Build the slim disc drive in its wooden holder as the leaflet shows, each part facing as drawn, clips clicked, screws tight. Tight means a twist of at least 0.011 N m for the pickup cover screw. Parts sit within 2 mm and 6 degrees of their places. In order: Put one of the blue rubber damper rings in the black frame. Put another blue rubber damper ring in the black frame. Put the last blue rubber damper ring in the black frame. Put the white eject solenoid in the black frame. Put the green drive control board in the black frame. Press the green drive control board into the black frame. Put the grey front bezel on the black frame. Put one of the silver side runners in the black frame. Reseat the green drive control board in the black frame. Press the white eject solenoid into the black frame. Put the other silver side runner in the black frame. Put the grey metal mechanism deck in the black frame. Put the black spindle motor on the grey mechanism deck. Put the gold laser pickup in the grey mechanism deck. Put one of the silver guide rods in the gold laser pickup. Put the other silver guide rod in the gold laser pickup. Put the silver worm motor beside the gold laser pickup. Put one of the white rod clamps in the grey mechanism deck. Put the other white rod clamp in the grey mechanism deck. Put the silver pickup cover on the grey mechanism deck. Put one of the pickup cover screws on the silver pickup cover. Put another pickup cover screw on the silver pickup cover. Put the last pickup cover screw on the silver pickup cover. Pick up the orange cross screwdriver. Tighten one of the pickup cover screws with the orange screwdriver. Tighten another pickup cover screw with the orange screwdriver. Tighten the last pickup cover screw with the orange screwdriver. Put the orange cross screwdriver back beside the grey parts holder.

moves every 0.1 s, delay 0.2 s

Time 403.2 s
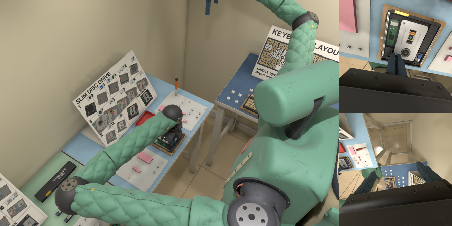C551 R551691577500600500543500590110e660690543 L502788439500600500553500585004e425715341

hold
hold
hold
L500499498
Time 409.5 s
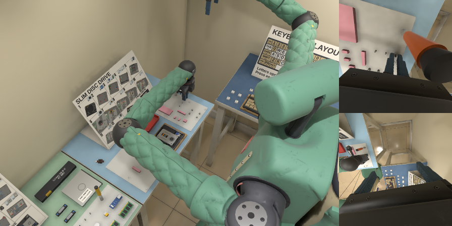C551 R551691577500600500543500590110e660690543 L521790514500600500553500585009e461718403

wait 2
L500499498501500500491
hold
L501499498500500500500
hold
L501500499
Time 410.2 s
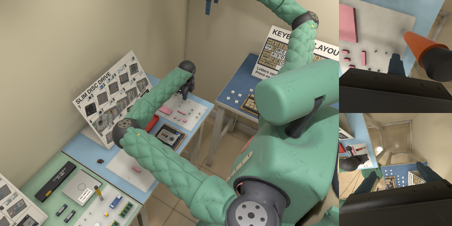C551 R551691577500600500543500590110e660690543 L520790514500600500553500585000e461718403

L501495499
L501490500
L501489499
L500492498
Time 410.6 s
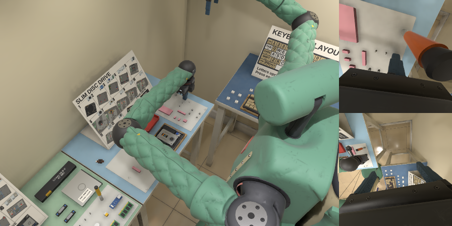C551 R551691577500600500543500590110e660690543 L521789514500600500553500585000e461717403

L500495498
hold
hold
hold
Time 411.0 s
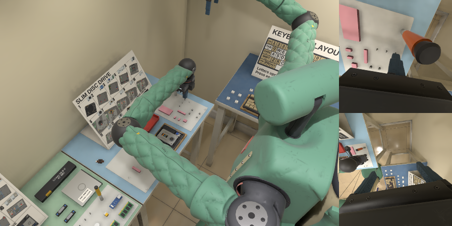C551 R551691577500600500543500590110e660690543 L520787514500600500553500585000e460716403

L501499498500500500514
L501500498500500500510
L501501498
L500502499
L500502499
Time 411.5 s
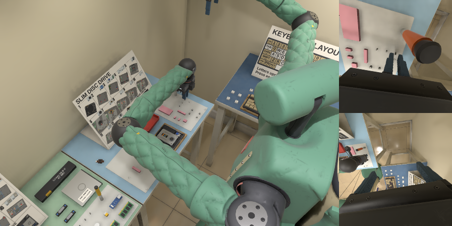C551 R551691577500600500543500590110e660690543 L521787514500600500553500585014e460717403

L500502499
L500502498
L500503498
L501503498
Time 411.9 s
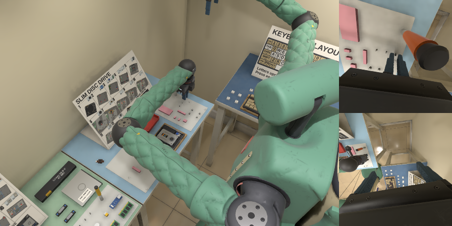C551 R551691577500600500543500590110e660690543 L520789514500600500553500585010e461717403

L501502499
hold
L501499499
hold
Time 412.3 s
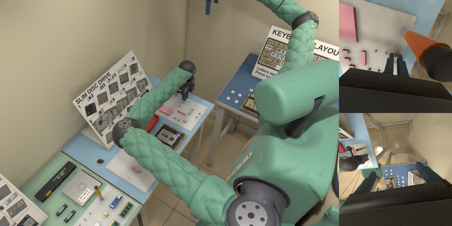C551 R551691577500600500543500590110e660690543 L521790514500600500553500585010e461718403

hold
hold
hold
L500498499500500500490
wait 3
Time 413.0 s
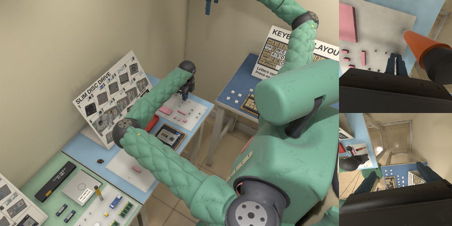C551 R551691577500600500543500590110e660690543 L520790514500600500553500585000e461718403

hold
hold
hold
hold
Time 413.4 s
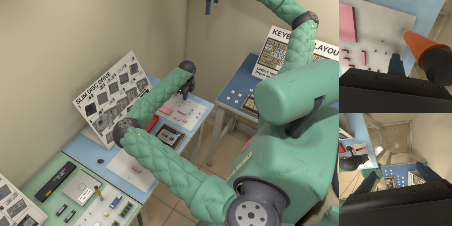C551 R551691577500600500543500590110e660690543 L521791514500600500553500585000e461718403

hold
L500493498
L500488498
L500488499
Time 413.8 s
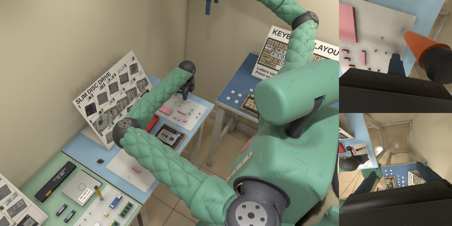C551 R551691577500600500543500590110e660690543 L521790514500600500553500585000e461718403

L501492499
hold
hold
hold
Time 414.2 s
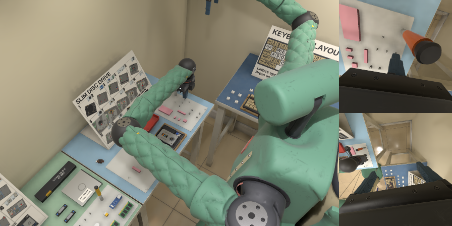C551 R551691577500600500543500590110e660690543 L521787514500600500553500585000e460716403

L499498497500498500500
L499498494500496500514
L497498491500492500507
L496498488501488500509
L495498485501485500500
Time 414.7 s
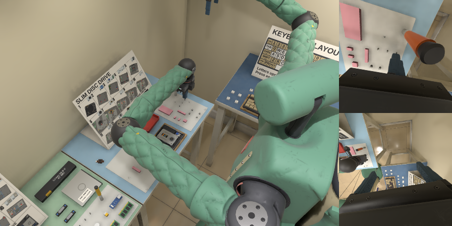C551 R551691577500600500543500590110e660690543 L520787513500600500550500587000e459716402

L495498483500484500508
L494498483499482500500
L495498485500482500500e496509493
L495498488500482500500e498510494
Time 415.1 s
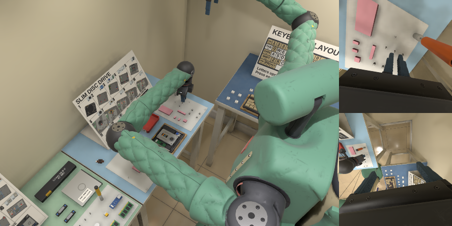C551 R551691577500600500543500590110e660690543 L518786507500600500530500595012e455717396

L495499492500482500500e500509497
L495499496500482500500
L495500498500482500504
L495499499500482500500
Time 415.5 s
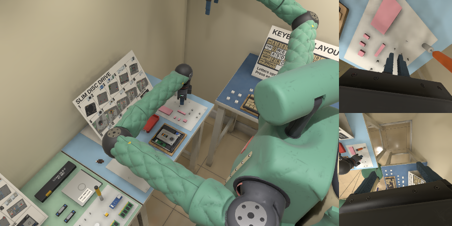C551 R551691577500600500543500590110e660690543 L515786503500600500503500600012e452720393

L495499499500482500500
L495499499500482500497
L496499500500482500500
L496499500500483500500
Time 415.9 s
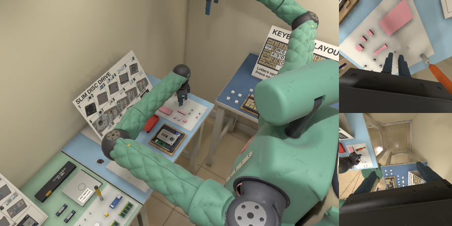C551 R551691577500600500543500590110e660690543 L513787503500600500477500597016e452722392

L495499500500483501500
L494499500500482501500
L495500501500483500500
L494503504500485500500
